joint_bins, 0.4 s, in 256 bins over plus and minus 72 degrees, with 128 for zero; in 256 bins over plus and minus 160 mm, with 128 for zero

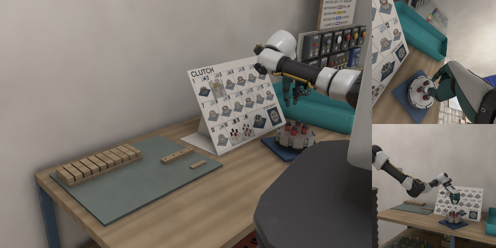R joints 19 47 75 7 -100 91, 373 -660 167, 0 0 -100, -31 -95 0, 9, tips 15 30 124, 15 64 126, 6 43 74, -10 40 66, -21 39 60. Torso joints 439. Base. Camera 19 395 512, 56 -74 -37, -80 -60 -1

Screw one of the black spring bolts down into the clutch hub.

128 128 128 128 129 128 21 128 128 128 128 128 128 128 128 128 128 128 128 128 128 128 128 126 123 127
